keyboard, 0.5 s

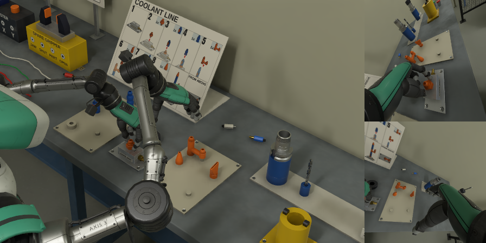R 1 972 1247, 0 100 0, 86 0 50, 96, tips 15 -12 123, 21 106 124, 4 106 125, -13 107 122, -28 104 102. L -120 1193 1408, 0 100 0, -98 0 22, 6, tips -3 -31 125, 32 -62 126, 7 -43 70, -10 -40 64, -22 -40 57. Camera 1249, 2 62 79, 100 -3 0

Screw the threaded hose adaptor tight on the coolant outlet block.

L> z4 thumb 16 -1 -1 index -14 1 -1
